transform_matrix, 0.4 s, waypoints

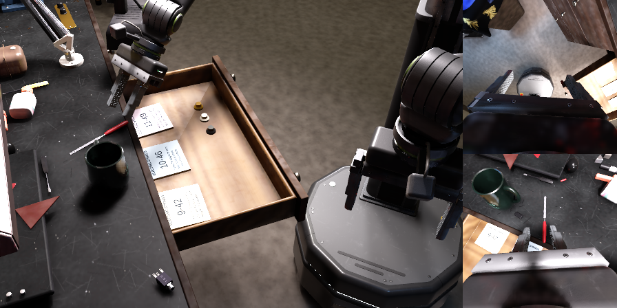R 422 -592 154, 63 -21 -75, -30 -95 1, 41. L 600 -14 295, 0 0 -100, 0 -100 0, 110. Camera 1065 -46 807, -65 -29 -70, -41 91 0
right matrix: 0.718 -0.301 0.628 0.422 -0.219 -0.954 -0.206 -0.592 0.661 0.011 -0.750 0.154; gripper: 0.041
left matrix: 1.000 0.001 -0.002 0.600 0.001 -1.000 0.002 -0.014 -0.002 -0.002 -1.000 0.295; gripper: 0.110

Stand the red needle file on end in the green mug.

right matrix: 0.651 -0.400 0.645 0.414 -0.283 -0.917 -0.283 -0.600 0.705 0.002 -0.710 0.144; gripper: 0.044
left matrix: 1.000 0.001 -0.001 0.600 0.001 -1.000 0.001 -0.014 -0.001 -0.001 -1.000 0.295
